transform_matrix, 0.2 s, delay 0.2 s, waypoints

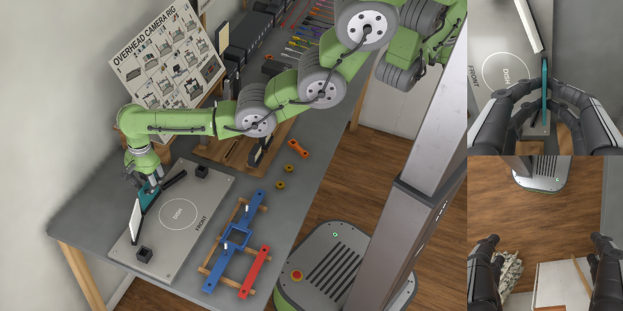R 84 -368 191, 0 0 -100, 98 17 0, 126, tips 18 -74 147, 18 74 147, -18 74 147, -18 -74 147. L 477 488 93, 0 0 -100, 96 28 0, 0, tips 18 7 147, 18 -10 146, -18 -9 146, -18 8 146. Base. Camera -277 937 1133, 46 -50 -73, -73 -69 0
right matrix: -0.174 0.985 -0.005 0.084 0.985 0.174 0.000 -0.368 0.001 -0.005 -1.000 0.191; gripper: 0.126; thumb: 0.018 -0.074 0.147; index: 0.018 0.074 0.147; middle: -0.018 0.074 0.147; ring: -0.018 -0.074 0.147
left matrix: -0.285 0.959 0.002 0.477 0.959 0.285 0.003 0.488 0.002 0.003 -1.000 0.093; gripper: 0.000; thumb: 0.018 0.007 0.147; index: 0.018 -0.010 0.146; middle: -0.018 -0.009 0.146; ring: -0.018 0.008 0.146
base: 0.000 0.000 0.000

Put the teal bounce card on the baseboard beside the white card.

right matrix: -0.181 0.983 -0.001 0.084 0.983 0.181 -0.004 -0.367 -0.004 -0.002 -1.000 0.192
left matrix: -0.292 0.956 -0.006 0.477 0.956 0.292 -0.005 0.489 -0.003 -0.008 -1.000 0.104; gripper: 0.019; thumb: 0.018 0.019 0.147; index: 0.018 -0.020 0.147; middle: -0.018 -0.019 0.146; ring: -0.018 0.018 0.146
base: 0.000 -0.001 0.000
